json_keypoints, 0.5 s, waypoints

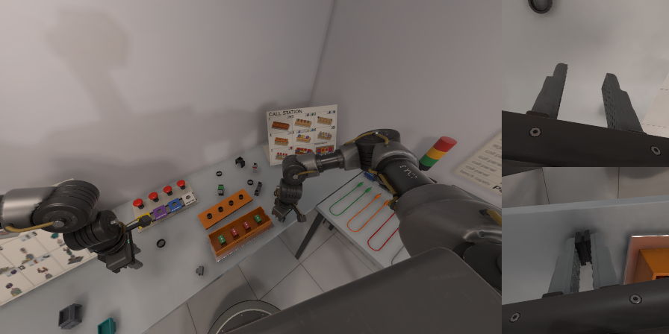R 439 -261 770, 0 0 -100, -44 90 0, 13. L 400 269 872, 1 0 -100, -97 -25 -1, 38. Base. Camera 128 -24 1457, 67 -21 -71, -29 -96 0
{"right": {"points": [439.0, -261.6, 890.2, 446.2, -275.8, 770.1, 431.6, -246.3, 770.3]}, "left": {"points": [399.5, 269.1, 991.9, 372.3, 261.9, 871.7, 428.3, 276.6, 872.1]}, "base": [0.0, 0.0, 0.000]}

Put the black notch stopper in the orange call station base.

{"right": {"points": [448.7, -241.4, 966.2, 452.2, -249.6, 846.1, 444.5, -231.2, 846.3]}, "left": {"points": [399.4, 269.1, 992.0, 372.2, 261.9, 871.8, 428.2, 276.7, 872.2]}, "base": [0.0, 0.0, 0.001]}
